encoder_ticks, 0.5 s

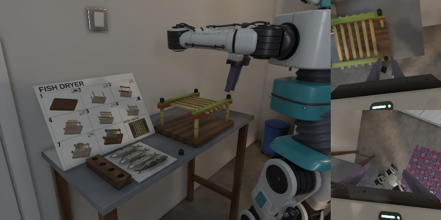R joints 101 67 -77 126 -73 105 -68, 340 -272 263, 0 0 -100, -77 -64 0, 128. L joints 92 45 -82 139 88 -102 125, 324 173 193, 18 11 -98, 52 -85 0, 33. Torso joints 380. Base. Camera -553 733 412, 92 -26 -31, -27 -96 0
3197,2805,1167,3479,1220,3247,1276,128,3097,2556,1118,3632,3054,886,3469,33,380,0,0,2048

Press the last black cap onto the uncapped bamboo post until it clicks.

3197,2803,1167,3479,1220,3246,1278,128,3097,2556,1118,3635,3055,886,3471,33,380,-5,0,2135
